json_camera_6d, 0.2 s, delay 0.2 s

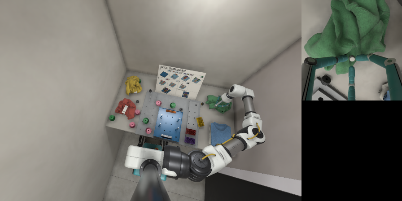R 637 44 1151, 0 41 91, 1 91 -41, 22, tips 0 -17 199, 15 9 199, -15 9 199. Base. Camera 1917, -1 -40 -92
{"arm": {"position": [0.637, 0.044, 1.151], "rotation": [1.000, -0.007, -0.002, 0.006, 0.914, -0.405], "gripper": 0.022, "thumb": [0.000, -0.017, 0.199], "index": [0.015, 0.009, 0.199], "middle": [-0.015, 0.009, 0.199]}, "base": [0.000, 0.000, 0.000]}

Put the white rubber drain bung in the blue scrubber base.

{"arm": {"position": [0.637, 0.045, 1.154], "rotation": [1.000, -0.007, -0.002, 0.006, 0.914, -0.405], "gripper": 0.023, "thumb": [0.000, -0.018, 0.199], "index": [0.015, 0.009, 0.199], "middle": [-0.016, 0.009, 0.199]}, "base": [0.000, 0.000, 0.000]}
